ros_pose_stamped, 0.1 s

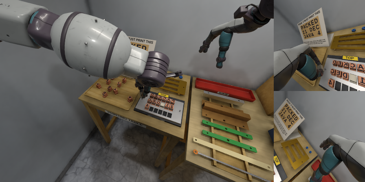R 685 -369 253, 0 0 -100, 100 0 0, 119, tips 21 -14 152, 30 130 154, 6 130 154. L 618 -51 91, 1 1 -100, -96 -28 -1, 5, tips 21 -41 153, 24 -76 155, 9 -56 79. Base. Head -3 46. Camera 243 -4 492, 70 -3 -72, -5 -100 0
right_pose: {position: {x: 0.6847, y: -0.3695, z: 0.2531}, orientation: {x: -0.707, y: -0.707, z: 0.001, w: 0.001}}
right_gripper: {position: 0.1190}
right_thumb: {thumb_x: 0.0213, thumb_y: -0.0135, thumb_z: 0.1519}
right_index: {index_x: 0.0299, index_y: 0.1296, index_z: 0.1536}
right_middle: {middle_x: 0.0057, middle_y: 0.1302, middle_z: 0.1545}
left_pose: {position: {x: 0.6177, y: -0.0513, z: 0.0911}, orientation: {x: -0.801, y: 0.598, z: -0.001, w: 0.005}}
left_gripper: {position: 0.0046}
left_thumb: {thumb_x: 0.0214, thumb_y: -0.0408, thumb_z: 0.1527}
left_index: {index_x: 0.0239, index_y: -0.0757, index_z: 0.1546}
left_middle: {middle_x: 0.0092, middle_y: -0.0558, middle_z: 0.0791}
base: {forward: 0.0000, left: 0.0000, turn_left: 0.000}
head: {pan: -0.050, tilt: 0.800}

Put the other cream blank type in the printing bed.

right_pose: {position: {x: 0.6850, y: -0.3690, z: 0.2538}, orientation: {x: -0.707, y: -0.707, z: 0.001, w: 0.001}}
right_thumb: {thumb_x: 0.0213, thumb_y: -0.0134, thumb_z: 0.1520}
right_index: {index_x: 0.0300, index_y: 0.1295, index_z: 0.1536}
left_pose: {position: {x: 0.6052, y: -0.0617, z: 0.0911}, orientation: {x: -0.752, y: 0.659, z: -0.005, w: 0.002}}
left_gripper: {position: 0.0000}
left_thumb: {thumb_x: 0.0233, thumb_y: -0.0532, thumb_z: 0.1490}
left_index: {index_x: 0.0259, index_y: -0.0632, index_z: 0.1509}
left_middle: {middle_x: 0.0092, middle_y: -0.0560, middle_z: 0.0797}
base: {forward: 0.0000, left: 0.0001, turn_left: 0.000}
